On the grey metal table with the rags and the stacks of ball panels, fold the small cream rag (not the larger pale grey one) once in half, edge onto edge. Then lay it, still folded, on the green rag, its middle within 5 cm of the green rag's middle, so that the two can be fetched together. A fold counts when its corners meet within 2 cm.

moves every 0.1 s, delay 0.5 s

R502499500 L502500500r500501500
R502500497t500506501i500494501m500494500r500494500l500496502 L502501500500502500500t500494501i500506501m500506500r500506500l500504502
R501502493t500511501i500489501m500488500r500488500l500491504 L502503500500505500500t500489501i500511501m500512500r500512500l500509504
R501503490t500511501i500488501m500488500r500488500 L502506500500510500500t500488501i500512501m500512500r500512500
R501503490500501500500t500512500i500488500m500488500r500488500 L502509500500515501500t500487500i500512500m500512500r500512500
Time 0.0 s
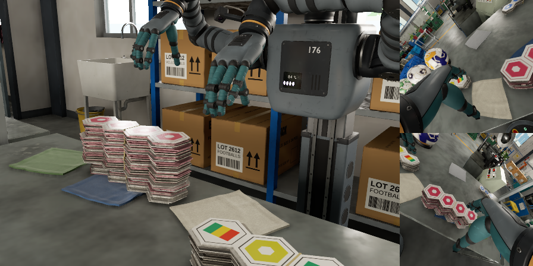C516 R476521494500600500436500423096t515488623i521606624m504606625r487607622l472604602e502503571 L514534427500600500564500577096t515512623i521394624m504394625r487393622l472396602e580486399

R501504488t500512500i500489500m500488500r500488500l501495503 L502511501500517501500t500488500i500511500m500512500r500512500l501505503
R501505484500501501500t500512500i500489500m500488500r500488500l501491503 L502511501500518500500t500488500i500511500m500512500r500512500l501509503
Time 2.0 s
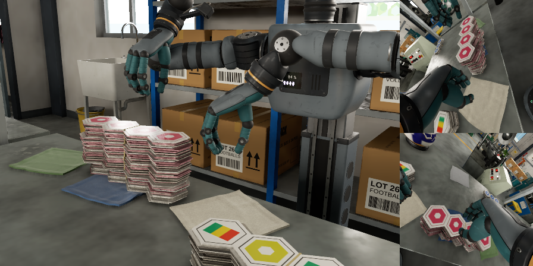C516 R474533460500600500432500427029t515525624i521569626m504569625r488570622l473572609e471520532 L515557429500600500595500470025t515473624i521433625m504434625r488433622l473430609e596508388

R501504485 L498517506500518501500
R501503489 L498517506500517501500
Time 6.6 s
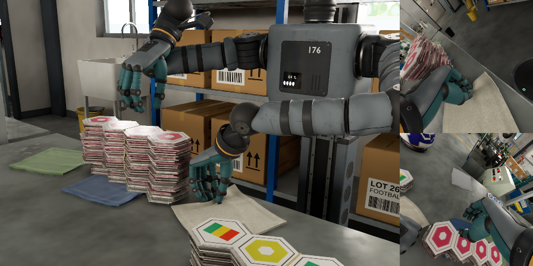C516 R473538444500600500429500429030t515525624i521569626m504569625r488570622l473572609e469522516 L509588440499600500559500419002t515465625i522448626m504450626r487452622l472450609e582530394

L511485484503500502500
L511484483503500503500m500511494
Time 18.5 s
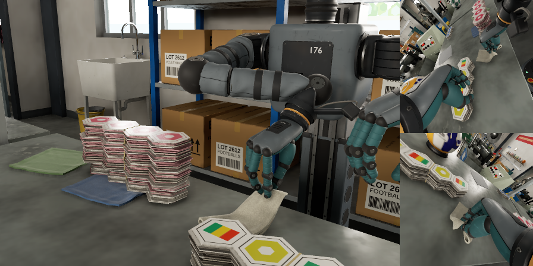C516 R533573415488599492417486446001t514536624i522553626m501552626r487547621l473549609e499524458 L564546370499600500597501474024t515472624i521434625m504434625r487434622l472432610e640514395

R488452497e496443511
R487450498e497443517 Le499497499
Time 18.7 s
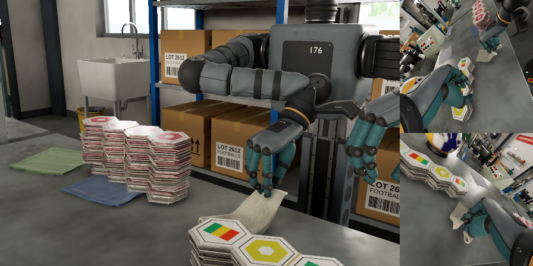C516 R533572415488599492417486446001t514537625i522553627m501552626r487547621l473549609e499524458 L564547370499600500597501474024t515472624i521434625m504434625r487434622l472432610e640514395

R482451502500498500500e495446525
R477454508500496501500e489458531
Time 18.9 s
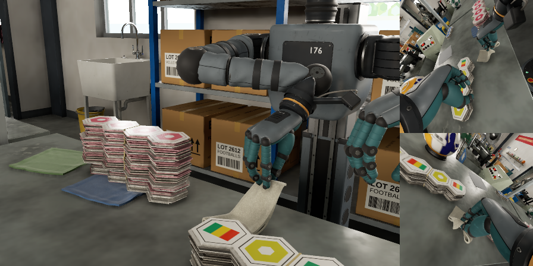C516 R532566414488599492417486446001t514537625i522553627m501552626r487547621l473549609e498519458 L564546370499600500597501474024t515472624i521434625m504434625r487434622l472432610e640514395

R473458513500495501500e483472536
R471460516499495501500e483475541
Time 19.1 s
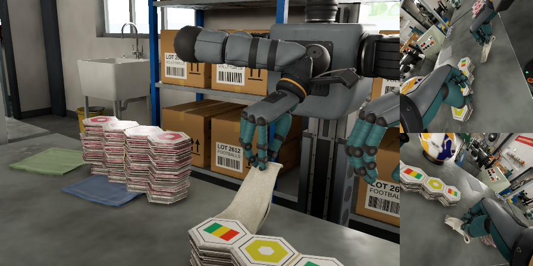C516 R529556413488599492417486446001t514537625i522553627m501552626r487547621l473549609e497507459 L564547370499600500597501474024t515472624i521434625m504434625r487434622l472432610e640514395

R470460517499495501500e483481542
R469462518499495501500e482491540
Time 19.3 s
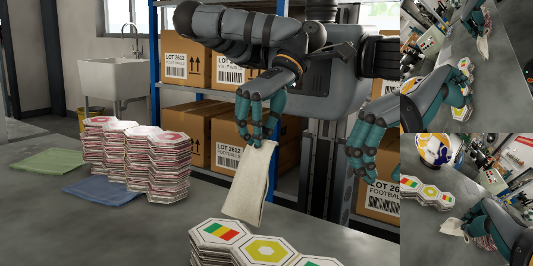C516 R526545412488599492417486446001t514537625i522553627m501552626r487547621l473549609e496495463 L563546370499600500597501474024t515472624i521434625m504434625r487434622l472432610e640514395

R466467520500495501500e481499540
R463471522500495501500
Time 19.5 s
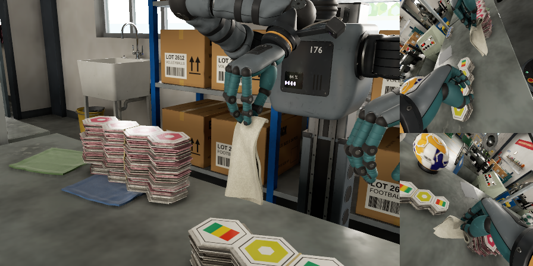C516 R521535414488599492419485443001t514537625i522553627m501552626r487547621l473549609e494484470 L564546371499600500597501474024t515472624i521434625m504434625r487434622l472432610e640513396

R460479525499497502500
R459488528498499502500
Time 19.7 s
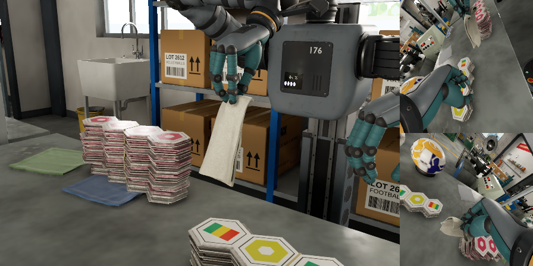C516 R516529417488599491421485441001t514537625i522553627m501552626r487547621l473549609e490479479 L563547370499600500597501474024t515472624i521434625m504434625r487434622l472432610e640513396

R458495530498500502500
R457499530499501502500
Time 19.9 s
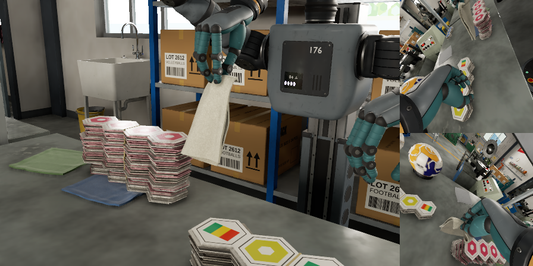C516 R507518421487599489424483437001t514537625i522554627m501552626r487547621l473549609e485476488 L564546371499600500597501474024t515472624i521434625m504434625r487434622l472432610e640513396

R457500530499501502500
R458500530498500502500
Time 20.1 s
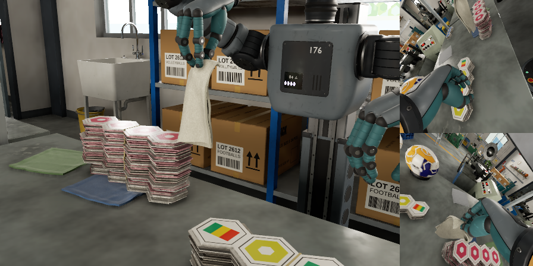C516 R499512426487599489427483434001t515537625i522554627m501551626r487547621l473549609e481477498 L564546370499600500597501474024t515472624i521434625m504434625r487434622l472432610e640513396

R458500531498500502500
R457500530499501502500
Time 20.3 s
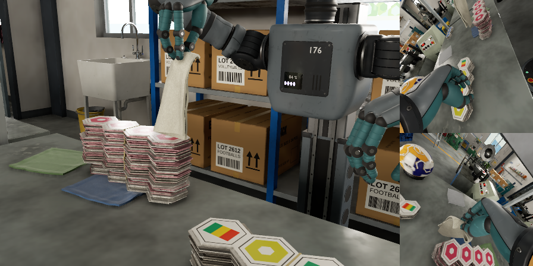C516 R489510432486598487427481434001t515537625i522554627m501551626r487547621l473549609e477481508 L563546371499600500597501474024t515472624i521434625m504434625r487434622l472432610e640513396

R457499530499501502500
R458499530499501502500
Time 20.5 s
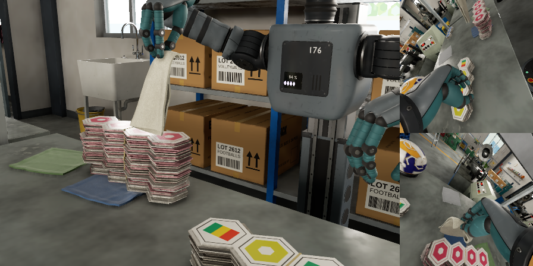C516 R479510439484598486427479435001t515537625i522554627m501552626r487547621l473549609e474486517 L563546371499600500597501474024t515472624i521434625m504434625r487434622l472432610e640513396

R458500530499500502500m504488493
R458500530498500502500
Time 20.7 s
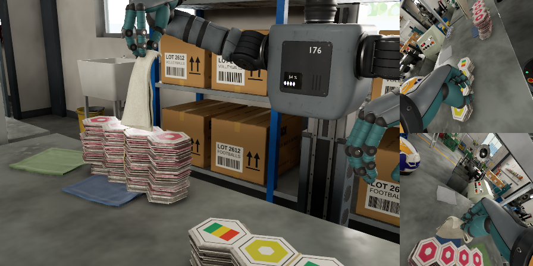C516 R470510445483597484427477435001t515537625i522554627m501552626r487547621l473549609e473491526 L563546371499600500597501474024t515472624i521434625m504434625r487434622l472432610e640513396

R458500530498501502500
R458499530499501503500
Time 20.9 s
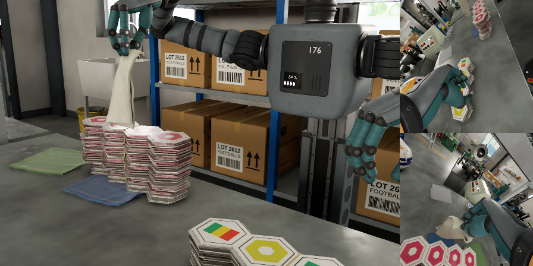C516 R463510450482597484427476436001t515537625i522554627m501552626r487547621l473549609e474497534 L563546371499600500597501474024t515472624i521434625m504434625r487434622l472432610e640513396

R458499529499501503500m500486493
R459500529498500502500
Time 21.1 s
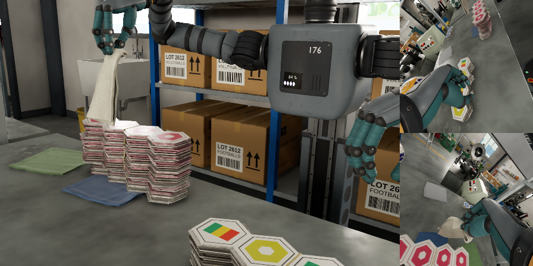C516 R451510458481597483427474436001t515537625i522554627m501552626r487547621l473549609e475501540 L563546371499600500597501474024t515472624i521434625m504434625r487434622l472432610e640513396

R459501529498500502500
R458503529499501502500
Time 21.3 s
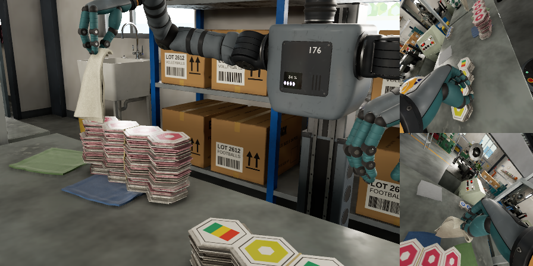C516 R441510465480596482427473437001t515538625i522554627m505553626r487547621l473549609e477505545 L563546371499600500597501474024t515472624i521434625m504434625r487434622l472432610e640513395

R459509527499501503500
R461517523498500503500
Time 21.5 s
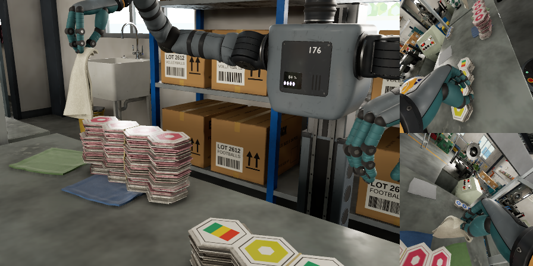C516 R431510471478596481428471438001t515538625i522554627m505553626r487547621l473549609e478507548 L563546371499600500597501474024t515472624i521434625m504434625r487434622l472432610e640513396

R464527518
R468535512499501502500
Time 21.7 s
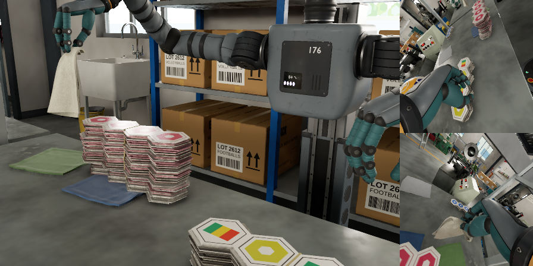C516 R422510477477595480428469438001t516538625i523554627m507553627r487547621l473549609e479509550 L563546371499600500597501474024t515472624i521434625m504434625r487434622l472432610e640513395

R473542507
R477544505499500502500
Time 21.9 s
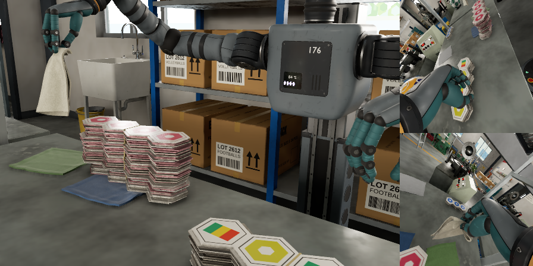C516 R414511482476595479428468439001t516538625i523554627m507553627r487547621l473549609e479509550 L563546371499600500597501474024t515472624i521434625m504434625r487434622l472432610e640513395

R480543503
R483538503
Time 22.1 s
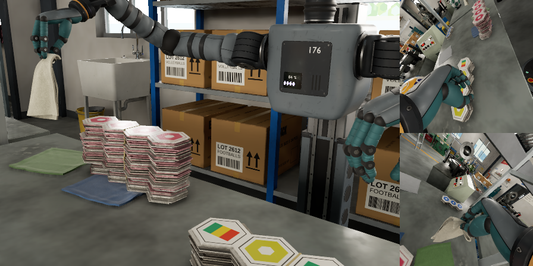C516 R403516489474594477428466439001t516538625i523554627m507553627r487547621l473549609e479510550 L563546371499600500597501474024t515472624i521434625m504434625r487434622l472432610e640513395

R487528502499500501500
R492518501
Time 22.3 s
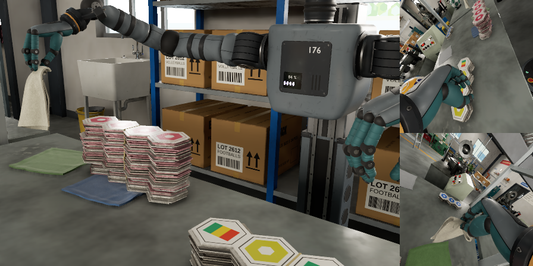C516 R396525491473594477428465440001t516538625i523554627m507553627r487547621l473549609e479510550 L563546371499600500597501474024t515472624i521434625m504434625r487434622l472432610e640513395

R498508500500500501500
hold
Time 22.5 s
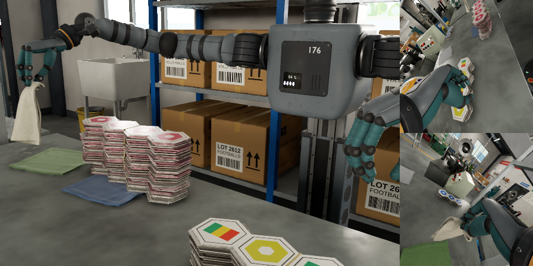C516 R390535492473593477429464440001t516538625i523554627m507553627r487547621l473549609e478511549 L563546371499600500597501474024t515472624i521434625m504434625r487434622l472432610e640513396

hold
hold
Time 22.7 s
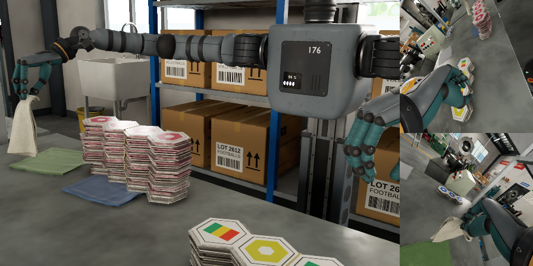C516 R386543492472593476429464440001t516538625i523554627m507553627r487547621l473549609e477512546 L563546371499600500597501474024t515472624i521434625m504434625r487434622l472432610e640513396

R501499500
hold
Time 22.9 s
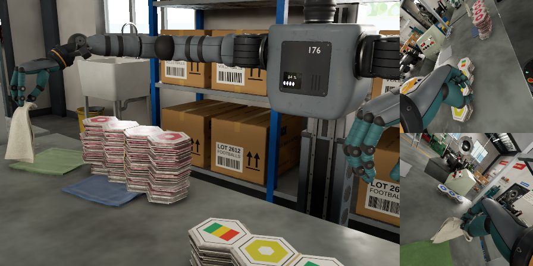C516 R385546492472593476429463440001t516538625i523554627m507553627r487547621l473549609e476513545 L563546371499600500597501474024t515472624i521434625m504434625r487434622l472432610e640513396

hold
hold
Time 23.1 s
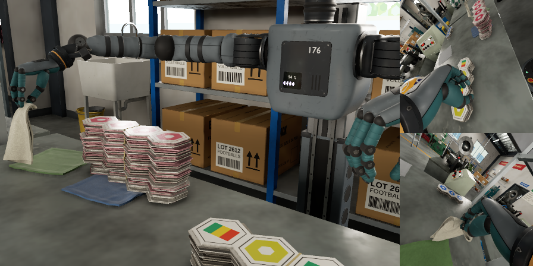C516 R385547492471593476429463440001t516538625i523554627m507553627r487547621l473549609e476513545 L563546371499600500597501474024t515472624i521434625m504434625r487434622l472432610e640513396

hold
hold
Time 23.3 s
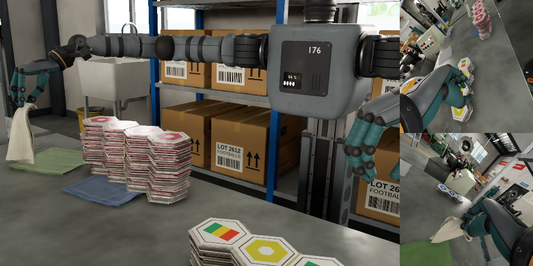C516 R385547492471593476429463440001t516538625i523554627m507553627r487547621l473549609e476513545 L563546371499600500597501474024t515472624i521434625m504434625r487434622l472432610e640513396

R503503494500497500500
R504508489500494500500
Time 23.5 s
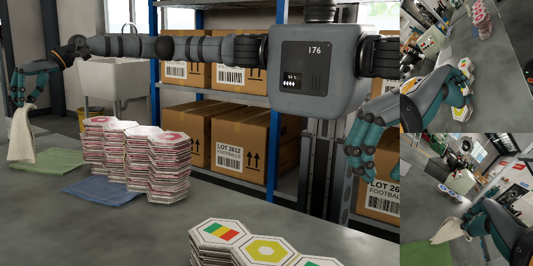C516 R385547492471593476429463440001t516538625i523554627m507553627r487547621l473549609e476513544 L563546371499600500597501474024t515472624i521434625m504434625r487434622l472432610e640513396

R507513494501494499500
R511516505502495498500
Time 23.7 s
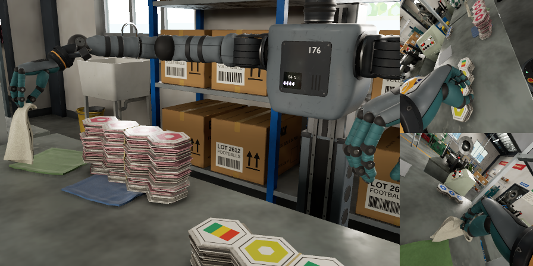C516 R385547492471593476429463440001t516538625i523554627m507553627r487547621l473549609e476513544 L563546371499600500597501474024t515472624i521434625m504434625r487434622l472432610e640513396

R514517514502496498500
R516518517503496497500
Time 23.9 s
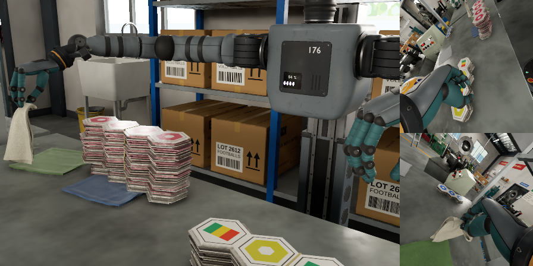C516 R385547492472593476429463440001t516538625i523554627m507553627r487547621l473549609e476513544 L563546371499600500597501474024t515472624i521434625m504434625r487434622l472432610e640513396

R516520518504496496500
R516521517504497496500
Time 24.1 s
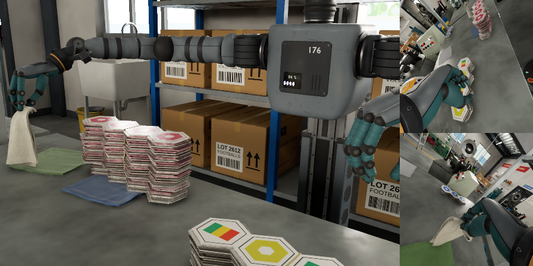C516 R386549489473593475432463436001t516538625i523554627m507553627r487547621l473549609e475514543 L563546371499600500597501474024t515472624i521434625m504434625r487434622l472432610e640513396

R516522518504497497500
R517522518504497497500
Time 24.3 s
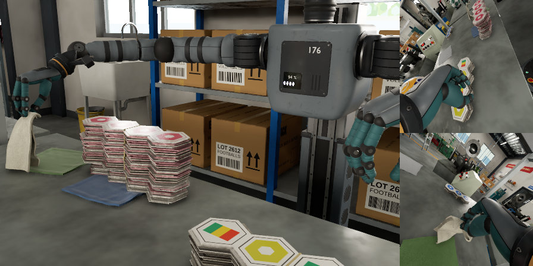C516 R388553491476594476434466433001t516538625i523554627m507552627r487547621l473549609e475515544 L563546371499600500597501474024t515472624i521434625m504434625r487434622l472432610e640513396

R516521518504497496500
R516520518504497496500
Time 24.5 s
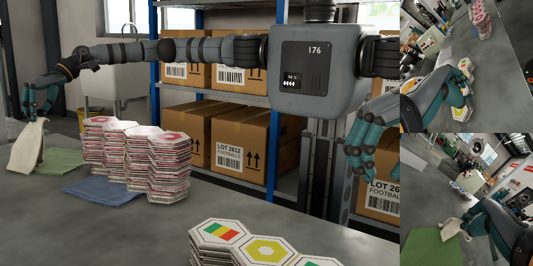C516 R391558495479595477435469430001t516538625i523554627m507552627r487547621l473549609e477515547 L563546371499600500597501474024t515472624i521434625m504434625r487434622l472432610e640513396

R515518518504497497500
R515517517504497497500
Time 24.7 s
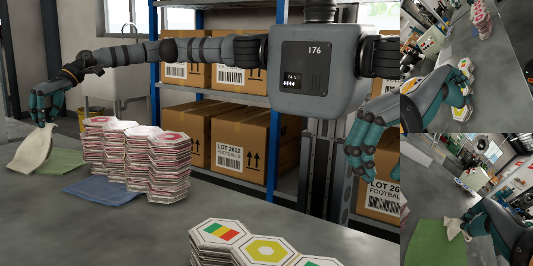C516 R395563499482596480436473428001t516537625i523554627m507552627r487547621l473549609e478515549 L563546371499600500597501474024t515472624i521434625m504434625r487434622l472432610e640513396

R515516516504497496500t504540478
R515515516504497496500
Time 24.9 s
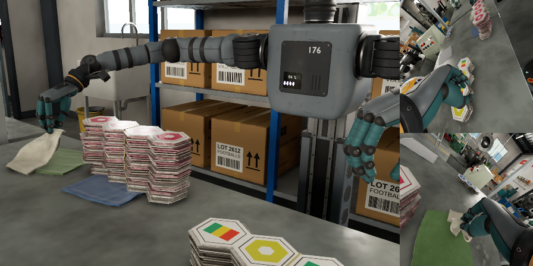C516 R398568503485597482437477426001t516537625i523554627m507552627r487547621l473549609e480515552 L563546371499600500597501474024t515472624i521434625m504434625r487434622l472432610e640513395

R513511515504498497500
R512509514503499498500
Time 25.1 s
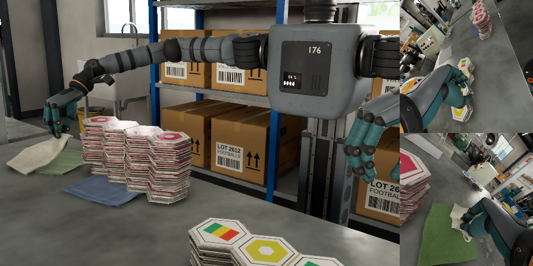C516 R402573508488598485438481424001t517537625i523554627m507552627r487547621l473549609e481515554 L563546371499600500597501474024t515472624i521434625m504434625r487434622l472432610e640513395

R512507512503499498500
R511505511503499498500
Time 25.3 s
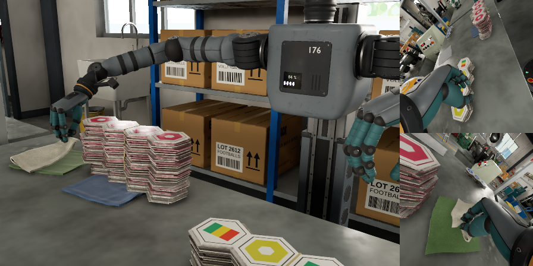C516 R405576511490599488439484422001t517537625i523554627m507552627r487547621l473549609e482515555 L563546371499600500597501474024t515472624i521434625m504434625r487434622l472432610e640513395

R507503507
hold
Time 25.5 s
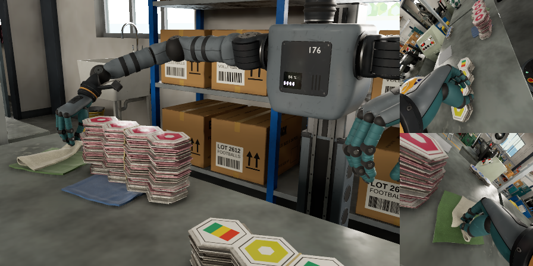C516 R408580515493599490440488421001t517537625i523554627m507552626r487547621l473549609e483515556 L563546371499600500597501474024t515472624i521434625m504434625r487434622l472432610e640513395

hold
hold
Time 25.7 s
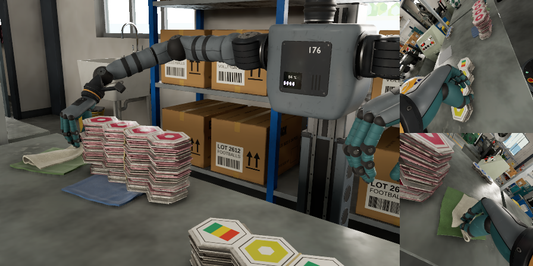C516 R410582518495600492441491420001t517537625i523554627m507552626r487547621l473549609e484514558 L563546371499600500597501474024t515472624i521434625m504434625r487434622l472432610e640513395

hold
hold
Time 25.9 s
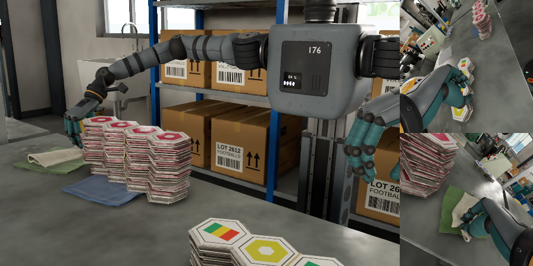C516 R412583520496600494441493419001t517537625i523554627m507552626r487547621l473549609e485514559 L563546371499600500597501474024t515472624i521434625m504434625r487434622l472432610e640513395

R502499499
hold
R502499500
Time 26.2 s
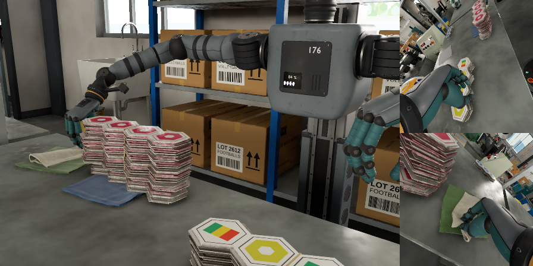C516 R412583520496600494441493419001t517537625i523554627m507552626r487547621l473549609e486513559 L563546371499600500597501474024t515472624i521434625m504434625r487434622l472432610e640513395

hold
hold
R498492497498500501500
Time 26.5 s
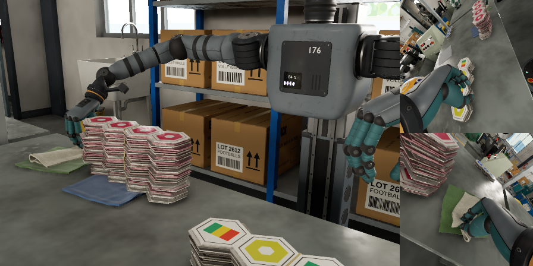C516 R412583520496600494441493419001t517537625i523554627m507552626r487547621l473549609e486513559 L563546371499600500597501474024t515472624i521434625m504434625r487434622l472432610e640513395

R495485493497501503500
R493482491496502503500
R493481491496502503500
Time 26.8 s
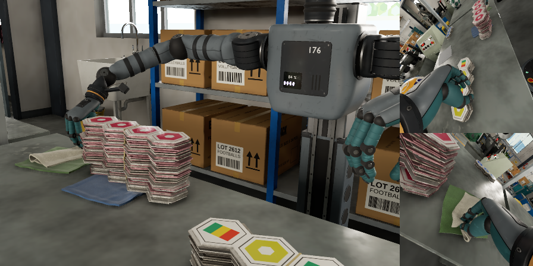C516 R413583520496600494441493419001t517537625i523554627m507552626r487547621l473549609e486513559 L563546371499600500597501474024t515472624i521434625m504434625r487434622l472432610e640513395

R492480491496503503500
R492479491496504503500
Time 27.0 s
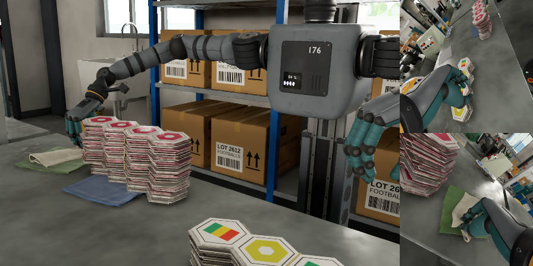C516 R413583520496600494441493419001t517537625i523554627m507552626r487547621l473549609e486513559 L563546371499600500597501474024t515472624i521434625m504434625r487434622l472432610e640513395

R491479491497504503500
R491479492497504503500
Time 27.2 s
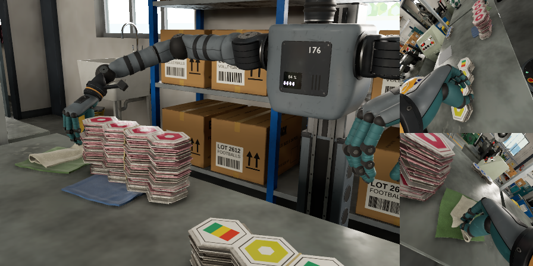C516 R411579518493599491441489420001t517537625i523554627m507552626r487547621l473549609e486513560 L563546371499600500597501474024t515472624i521434625m504434625r487434622l472432610e640513395

R491480493497504503500
R492481494497504503500
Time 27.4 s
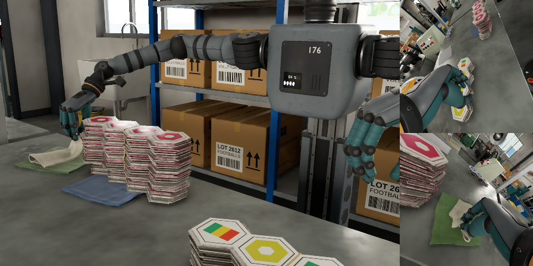C516 R409576516492599489440486421001t517537625i523554627m507552626r487547621l473549609e486513560 L563546371499600500597501474024t515472624i521434625m504434625r487434622l472432610e640513395

R492483495498504503500
R492484495498503502500
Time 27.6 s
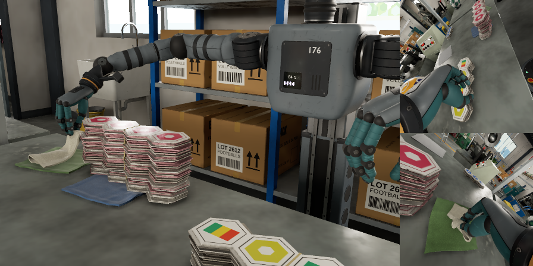C516 R406570514489598486437482424001t516537625i523554627m507552627r487547621l473549609e486513560 L563546371499600500597501474024t515472624i521434625m504434625r487434622l472432610e640513395

R493485496498503502500
R494487497498503502500
